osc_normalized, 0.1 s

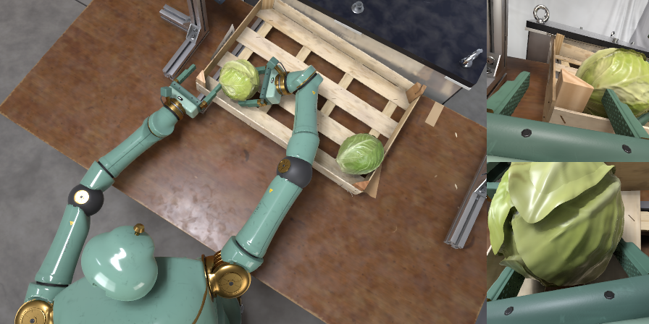R 744 -416 824, 36 78 -52, 90 -43 -2, 103. L 784 -294 865, 60 -80 -1, -80 -60 2, 96. Camera 192 -272 1912, 28 -7 -96, -23 -97 0

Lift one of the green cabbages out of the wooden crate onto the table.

[0.001, 0.000, 0.000, 0.000, 0.000, 0.000, -0.85, 0.000, -0.001, -0.002, 0.000, 0.000, 0.000, -0.75]
